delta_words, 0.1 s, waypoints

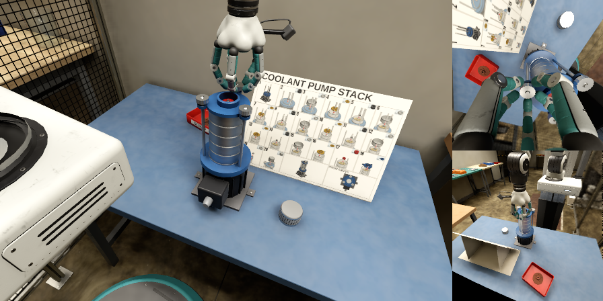R 36 273 531, 0 100 -1, -81 0 -58, 32, tips 0 -24 147, 23 -7 146, 12 19 146, -14 20 147, -23 -7 147. Base. Camera 584, 2 68 73, 100 -3 0

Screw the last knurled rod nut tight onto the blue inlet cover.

R down 3 ccw 3 close 8t500505500i496501501m499497501r504495500l506502500 B500501500
